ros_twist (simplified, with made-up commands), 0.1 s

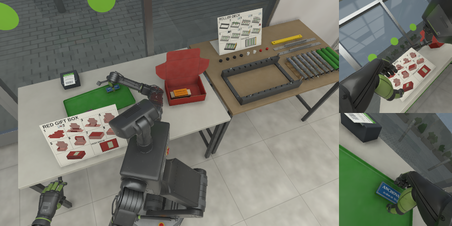R 442 -604 42, 1 -1 -100, 58 -81 1, 63, tips 15 8 124, 21 86 126, 4 86 125, -12 87 122, -28 90 109. L 358 217 283, 8 -61 -79, -11 78 -62, 51, tips 15 -14 124, 21 -79 125, 4 -80 125, -12 -80 122, -28 -82 109. Base. Camera -135 397 1319, 8 -55 -83, -99 -17 2

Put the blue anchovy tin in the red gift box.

right_twist: {linear: {x: -0.003, y: 0.007, z: -0.069}, angular: {x: 0.00, y: 0.00, z: 0.00}}
right_gripper: {position: 0.055}
right_thumb: {thumb_x: 0.000, thumb_y: 0.068, thumb_z: 0.003}
right_index: {index_x: 0.000, index_y: -0.054, index_z: 0.000}
right_middle: {middle_x: 0.000, middle_y: -0.063, middle_z: 0.000}
right_ring: {ring_x: 0.000, ring_y: -0.058, ring_z: 0.000}
right_little: {little_x: 0.001, little_y: -0.053, little_z: 0.001}
left_twist: {linear: {x: 0.000, y: 0.000, z: 0.000}, angular: {x: 0.00, y: 0.00, z: 0.00}}
left_gripper: {position: 0.051}
left_thumb: {thumb_x: 0.000, thumb_y: 0.000, thumb_z: 0.000}
left_index: {index_x: 0.000, index_y: 0.000, index_z: 0.000}
left_middle: {middle_x: 0.000, middle_y: 0.000, middle_z: 0.000}
left_ring: {ring_x: 0.000, ring_y: 0.000, ring_z: 0.000}
left_little: {little_x: 0.000, little_y: 0.000, little_z: 0.000}
cmd_vel: {linear: {x: 0.000, y: 0.000}, angular: {z: 0.00}}
